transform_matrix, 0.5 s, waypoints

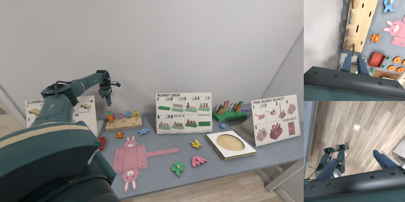R 274 -395 418, 0 0 -100, 0 -100 0, 110. L 367 708 206, 0 0 -100, -63 -78 0, 18. Base. Head 41 30. Camera 97 60 589, 65 57 -50, 66 -75 0
right matrix: 1.000 0.000 0.000 0.274 0.000 -1.000 0.000 -0.395 0.000 0.000 -1.000 0.418; gripper: 0.110
left matrix: 0.780 -0.626 -0.002 0.367 -0.626 -0.780 -0.001 0.708 -0.001 0.002 -1.000 0.206; gripper: 0.018
base: 0.000 0.000 0.000
head: 0.722 0.521

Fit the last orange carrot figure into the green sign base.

left matrix: 0.780 -0.626 0.000 0.356 -0.626 -0.780 0.001 0.720 -0.001 -0.001 -1.000 0.165
head: 0.719 0.521
